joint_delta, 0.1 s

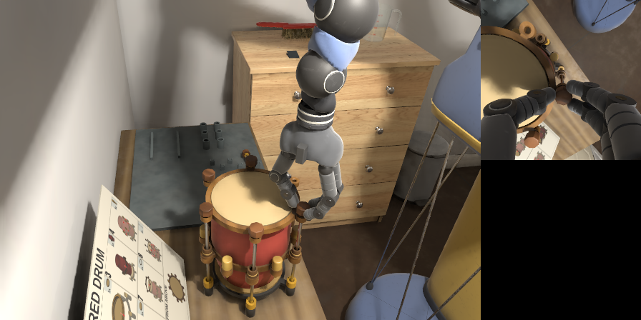R joints 113 6 -112 107 -65 17 53, 639 140 276, -1 1 -100, -73 68 1, 16, tips 0 -19 176, 15 17 177, -15 21 177. Torso joints 738. Base. Camera 889 672 782, -19 -79 -58, -98 21 3

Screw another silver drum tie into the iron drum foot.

R486503518500478485727485t500508497i500494498m500490497
